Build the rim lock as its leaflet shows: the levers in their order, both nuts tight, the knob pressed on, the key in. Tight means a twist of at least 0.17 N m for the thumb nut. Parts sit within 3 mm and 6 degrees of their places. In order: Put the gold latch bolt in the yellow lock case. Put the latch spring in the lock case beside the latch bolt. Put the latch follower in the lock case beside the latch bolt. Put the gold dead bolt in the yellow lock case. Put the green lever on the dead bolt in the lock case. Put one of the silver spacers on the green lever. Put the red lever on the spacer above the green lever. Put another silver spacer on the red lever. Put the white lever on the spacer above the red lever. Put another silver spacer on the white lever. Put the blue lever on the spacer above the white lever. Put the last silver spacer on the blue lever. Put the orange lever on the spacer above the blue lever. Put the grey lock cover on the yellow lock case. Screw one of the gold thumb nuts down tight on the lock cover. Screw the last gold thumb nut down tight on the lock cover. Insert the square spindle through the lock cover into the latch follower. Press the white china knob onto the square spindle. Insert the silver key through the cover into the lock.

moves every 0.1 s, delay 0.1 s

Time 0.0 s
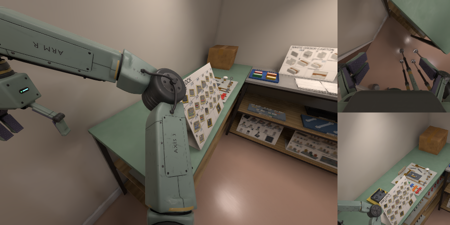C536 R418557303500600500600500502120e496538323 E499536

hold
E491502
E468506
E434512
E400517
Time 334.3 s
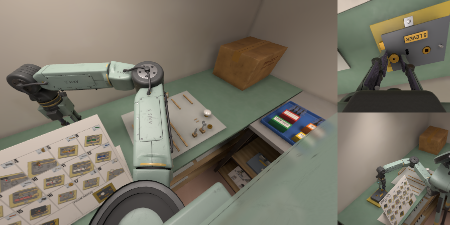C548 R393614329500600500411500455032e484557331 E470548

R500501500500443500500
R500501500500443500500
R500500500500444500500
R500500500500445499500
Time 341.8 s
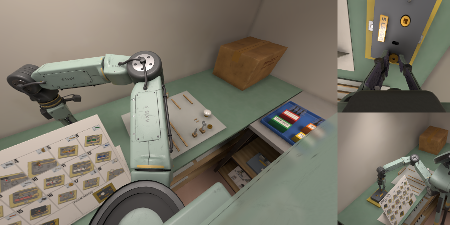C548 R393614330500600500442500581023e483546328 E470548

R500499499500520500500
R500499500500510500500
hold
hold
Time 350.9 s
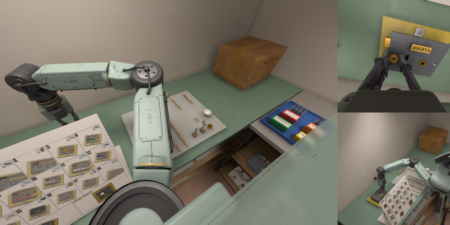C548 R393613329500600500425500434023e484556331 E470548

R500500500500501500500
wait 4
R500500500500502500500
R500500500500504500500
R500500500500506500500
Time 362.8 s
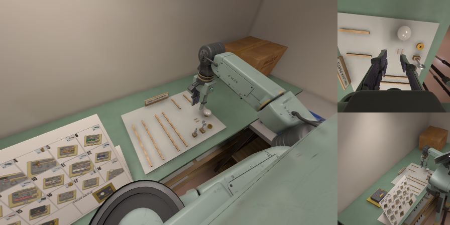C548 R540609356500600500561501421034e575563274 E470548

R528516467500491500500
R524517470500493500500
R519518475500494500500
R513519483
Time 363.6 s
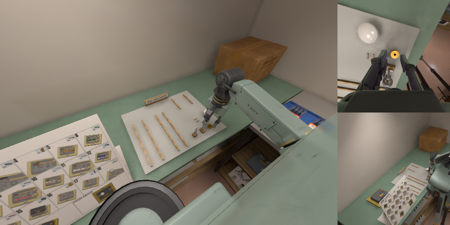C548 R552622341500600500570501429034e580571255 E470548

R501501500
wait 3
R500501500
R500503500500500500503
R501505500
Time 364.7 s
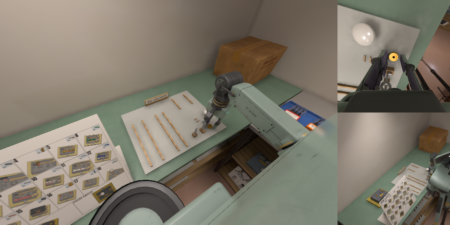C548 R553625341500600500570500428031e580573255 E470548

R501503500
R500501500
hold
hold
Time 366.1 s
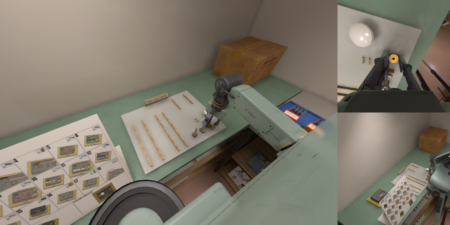C548 R553626341500600500570500428023e580573255 E470548

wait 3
R500498500
R500495500
R499489501
R498484503
R494479508
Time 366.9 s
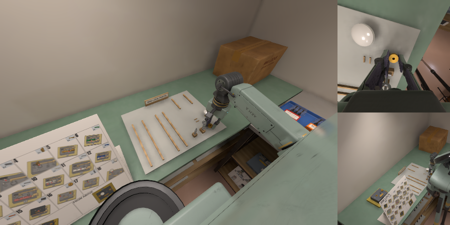C548 R553623341501600500570500428023e580571255 E470548

R489475514
R482475521499498500500
R477476526499496500500
R470478532500494500500
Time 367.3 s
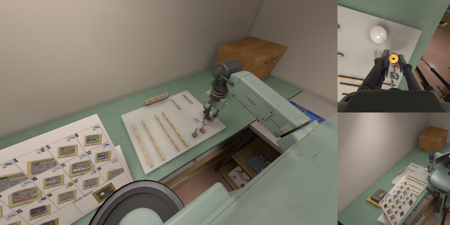C548 R547613348500600500571499430023e577565266 E470548

R465481534501492500500
R460485532501490500500
R458488527500488500500
R455491516500486500500
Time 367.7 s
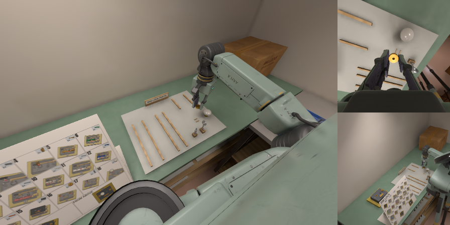C548 R532606361500600499579499439023e570561283 E470548

R452494506501484500500
R448497499501482500500
R447498496500481501500
R447499495500481501500
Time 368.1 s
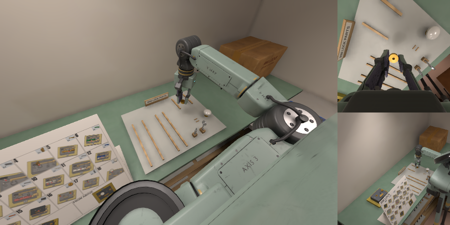C548 R512604363501600500591499460023e564559294 E470548

R447500495500481501500
R446500495500481500500
R446499496500481500500
R446499496500481500500
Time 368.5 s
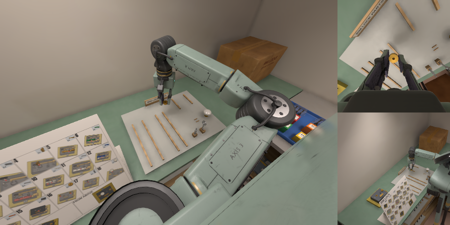C548 R490604361501600500599499486023e555559304 E470548

R446499496500481501500
R446499496500481501500
R447499495500481501500
R448499492500481500500
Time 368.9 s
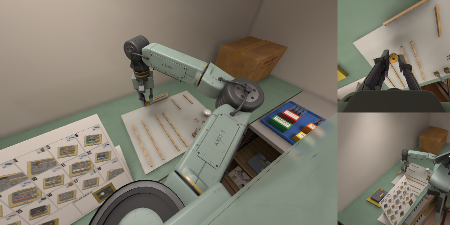C548 R467603360501600500599499513023e542558316 E470548

R451499489500481500500
R453500484500481501500
R455500480500481501500
R455501478500481501500
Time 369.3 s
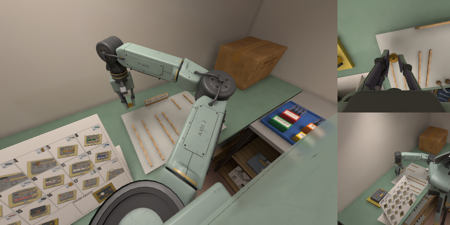C548 R447603354500600500592500540023e528558323 E470548

R455500478500481500500
R455501478500481500500
R456501478500481501500
R455501477500481501500
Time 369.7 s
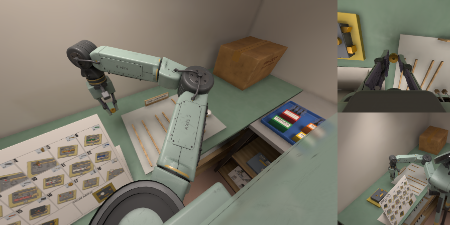C548 R428603345501600500577499563023e514558329 E470548

R455501477500481501500
R456501478500481500500
R456501478500481500500
R455501478500481501500
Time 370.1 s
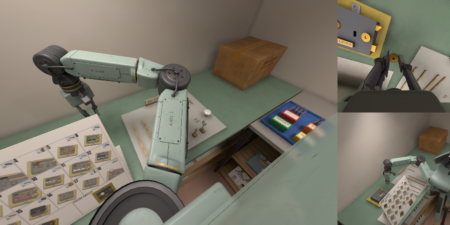C548 R410604335501600500557500582023e496558332 E470548

R454501478500481501500
R455501478500481501500
R454501477500481501500
R456501478501482501500
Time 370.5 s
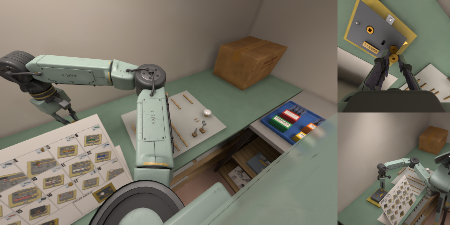C548 R391604326500600500532500595023e477559331 E470548

R459502479501483501500
R465504482500486501500
R471508485500489500500
R478511489500493500500
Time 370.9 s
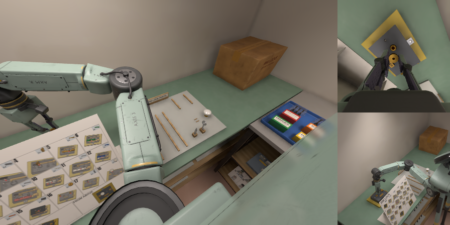C548 R375606318500600500510500599023e462560327 E470548

R483511492500496501500
R489509495500498501500
R493506497
R497503498500499500500
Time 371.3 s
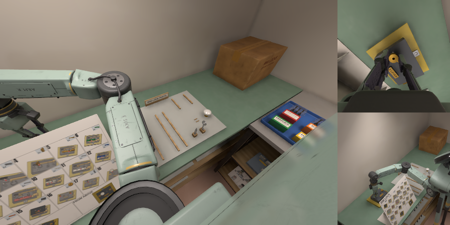C548 R368610315500600500504500600023e457562326 E470548

hold
hold
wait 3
R500501501
R500502501
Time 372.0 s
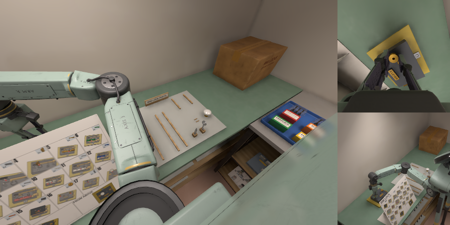C548 R368610314500600500504500600023e457562326 E470548

R500504500
R501504500
R501504500
R500503500
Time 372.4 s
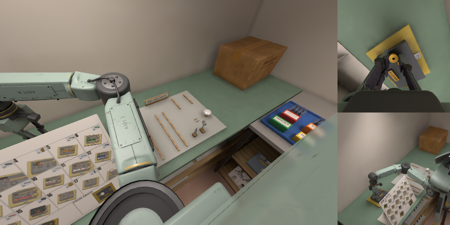C548 R368612315500600500504500600023e457563326 E470548

R500504500
hold
R500502500
R501501500
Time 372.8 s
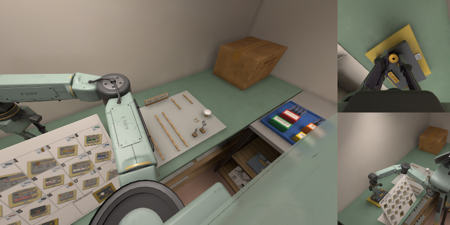C548 R368613315500600500504500600023e457563326 E470548

hold
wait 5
R501502500500506500500
R501502500500514500500
R501502500500525500500
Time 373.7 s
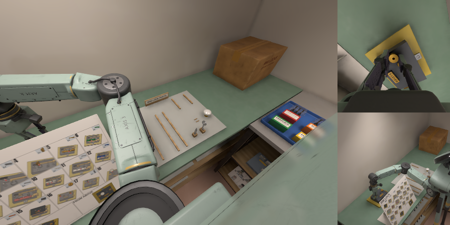C548 R368613315499600500509500600023e457563326 E470548

R501502500500535500500
R501501500500542500500
R500501500500546500500
R500501500500547500500
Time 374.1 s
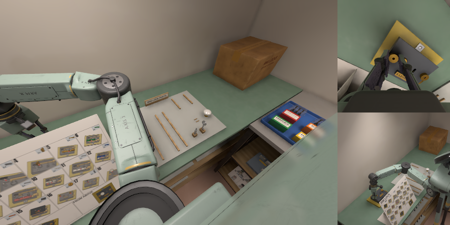C548 R368613315499600500556500583023e457561326 E470548

R500501500500547500500
R500501500500546500500
R500501500499546500500
R500501500499546500500
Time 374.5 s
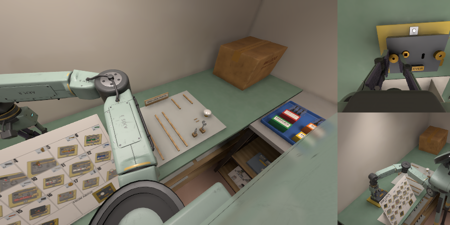C548 R368613315500600501595500531023e457559326 E470548

R500501501500547500500
R500501501500547500500
R500502501500546500500
R500502501500545500500
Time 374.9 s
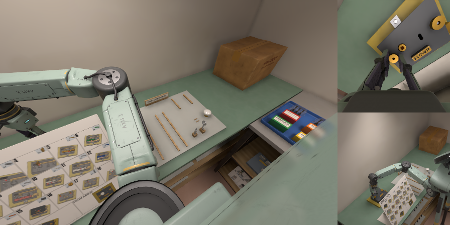C548 R368613315500600500594500465023e458556325 E470548

R500502501500546500500
R501502501500546500500
R501502501500547500500
R501501501500547500500
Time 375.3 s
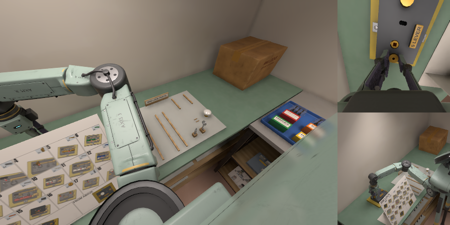C548 R368613315500600500553500415023e458554324 E470548

R501501501500547500500
R501501501500547500500
R501501501500546500500
R501501501500546500500e500488496
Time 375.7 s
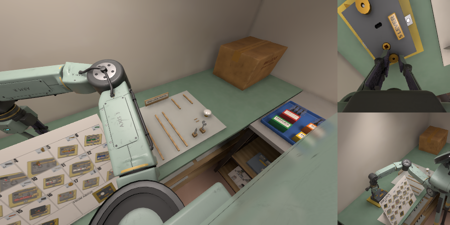C548 R368613315500600500490500401023e458550323 E470548

R501501501500547500500
R501501501500546500500e500501501
R501501501500547500500
R501501501500547500500
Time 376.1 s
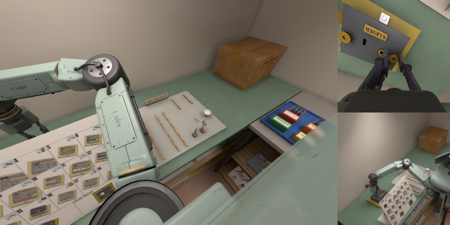C548 R368614315500600500430500428023e458549323 E470548

R501501500500545500500e500502500
R501501500500546500500e500507503
R501501500499546500500
R501501500499546500500
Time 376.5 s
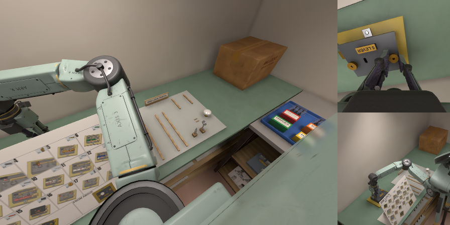C548 R368614314500600500401500487023e458549323 E470548

R501501500500546500500e501500500
R501501500500547500500e501505502
R501501500500546500500
R501501500500544500500
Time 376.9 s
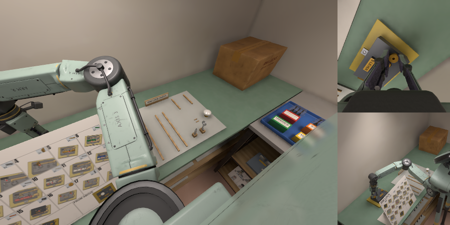C548 R368614314500600500413500550023e458549323 E470548

R501501500500541500500
R501501500500530500500
R501501500500520500500
R501501500500510500500
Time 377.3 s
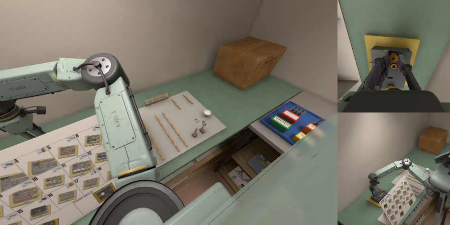C548 R368614315500600500449499586023e458546322 E470548

hold
hold
hold
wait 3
R501501500500499500514
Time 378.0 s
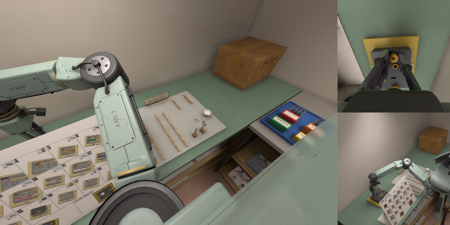C548 R368614315499600500454499589023e458546322 E470548

R501501500500499500509
hold
hold
hold
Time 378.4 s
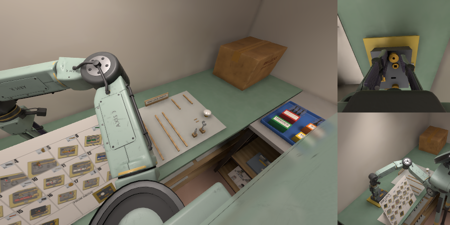C548 R368614315500600500453499589032e458546322 E470548

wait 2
R500500500500493500500
R500500500500484500500
R500500500500471500500
R500500500500459500500
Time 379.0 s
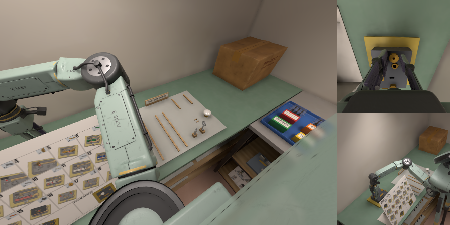C548 R368614315499600500441499580032e458547322 E470548

R500500500500450500500
R500500501500447500500
R500500500500446499500
R500500500501445500500
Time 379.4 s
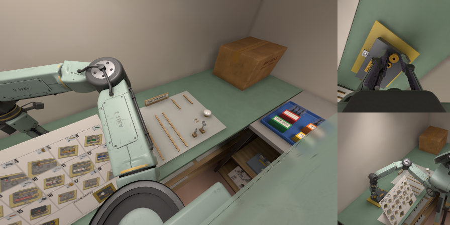C548 R368614315500600500403500523032e458551324 E470548

R499500499500445500500
R500500500500446500500
R500500500500445500500
R500501500500446500500
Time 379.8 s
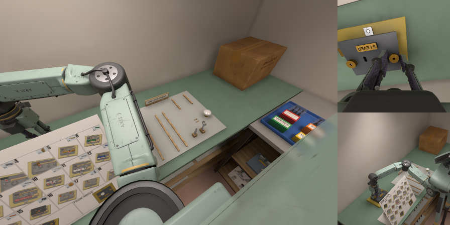C548 R368614314500600500415500447032e458555325 E470548

R500500500501446500500
R500500500501445500500
R500500500500445500500
R500500500500447499500
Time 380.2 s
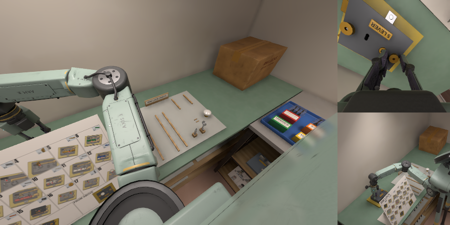C548 R368614315500600501477500403032e458558325 E470548

R500501500500446500500
R500500500500445500500
R500500501500445500500
R500500500500446500500
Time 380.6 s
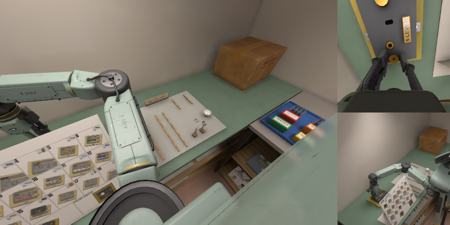C548 R368614315500600500552500415032e457561326 E470548

R500501500500445500500
R500500500501446500500
R500500500501446500500
R500500499500445500500e498508501
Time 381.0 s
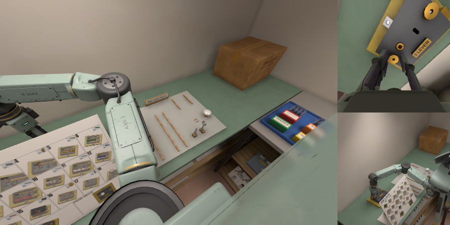C548 R368614315499600501597501476032e457563326 E470548

R500500500500446499500
R500500500500446500500
R500500500500447500500
R500500500500452500500
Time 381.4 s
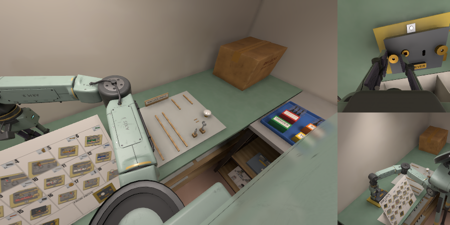C548 R368614315499600500586501551032e457566327 E470548

R500500500501464500500
R500500500501477500500
R500500500500489500500
hold
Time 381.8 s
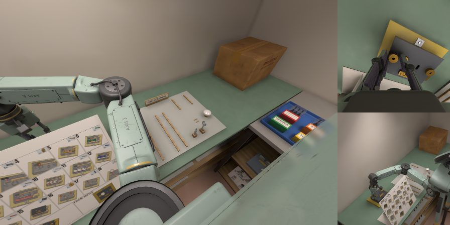C548 R368614315499600501554500584032e457566327 E470548

hold
R500500500500500500500
hold
R500500500500500500485
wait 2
